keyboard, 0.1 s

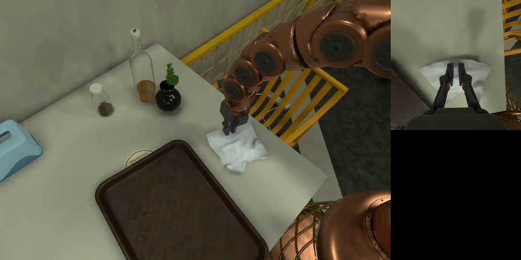R 134 688 419, 1 100 -1, 92 0 40, 10. Camera 718, 3 86 52, 100 -4 0

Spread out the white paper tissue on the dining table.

> f5 w1
